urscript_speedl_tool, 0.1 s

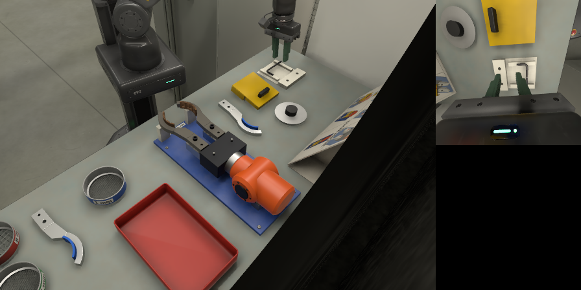R 228 620 941, 10 99 -10, -70 14 70, 32. Base. Camera 723, 1 76 65, 100 -2 0

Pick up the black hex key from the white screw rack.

speedl(in_tool([-0.038, 0.057, 0.021, 0.20, 0.01, 0.00]), a=5)
rq_move(194)
set_base([0.000, 0.000, 0.00])
